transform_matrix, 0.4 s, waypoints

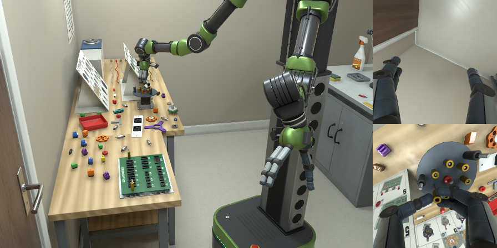R 428 -701 930, 12 6 -99, 56 82 12, 4, tips 0 -11 129, 12 10 131, -12 9 130. L 532 685 1125, 33 34 -88, -94 6 -33, 126, tips 0 75 145, 12 -74 147, -12 -74 147. Base. Camera 1101 1258 1654, -40 -81 -43, -90 44 1
right matrix: -0.818 0.563 0.119 0.428 0.572 0.818 0.060 -0.701 -0.064 0.117 -0.991 0.930; gripper: 0.004; thumb: 0.000 -0.011 0.129; index: 0.012 0.010 0.131; middle: -0.012 0.009 0.130
left matrix: 0.060 -0.941 0.334 0.532 -0.937 0.063 0.345 0.685 -0.345 -0.333 -0.877 1.125; gripper: 0.126; thumb: 0.000 0.075 0.145; index: 0.012 -0.074 0.147; middle: -0.012 -0.074 0.147
base: 0.000 0.000 0.000

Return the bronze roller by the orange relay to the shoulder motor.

right matrix: -0.818 0.563 0.119 0.427 0.572 0.818 0.060 -0.700 -0.064 0.117 -0.991 0.926; gripper: 0.000; thumb: 0.000 -0.008 0.128; index: 0.012 0.009 0.130; middle: -0.012 0.008 0.129
left matrix: 0.059 -0.941 0.334 0.532 -0.936 0.063 0.345 0.685 -0.346 -0.333 -0.877 1.125
